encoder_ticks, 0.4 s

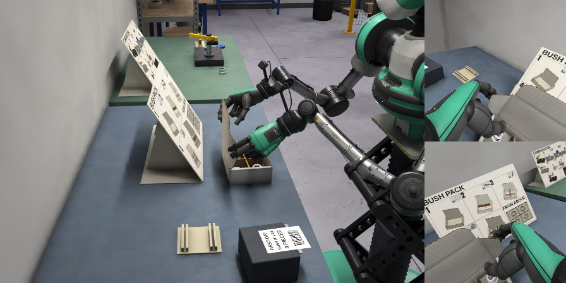R joints 22 22 -23 119 4 -73 97, 562 -115 138, 50 59 -63, 71 -70 -9, 50, tips 15 14 124, 24 80 126, 6 79 125, -10 40 66, -22 40 59. L joints 35 31 -44 118 3 -78 119, 554 69 137, 53 -57 -63, -68 -73 9, 50, tips 15 -14 125, 24 -79 125, 6 -79 125, -10 -40 66, -21 -39 60. Torso joints 287. Base. Camera 712 1135 717, -6 -88 -47, -100 8 -1
2294,2303,1791,3402,2099,1214,3147,50,15,14,124,24,80,126,6,79,125,-10,40,66,-22,40,59,2450,2406,1549,3393,2079,1163,3406,50,15,-14,125,24,-79,125,6,-79,125,-10,-40,66,-21,-39,60,287,0,0,2048

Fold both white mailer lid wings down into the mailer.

2275,2329,1811,3407,2158,1265,3124,50,15,15,125,24,79,126,7,80,125,-10,39,66,-22,40,59,2435,2438,1559,3408,2107,1218,3404,50,15,-15,124,23,-79,125,6,-79,125,-10,-40,65,-21,-39,59,287,0,0,2048
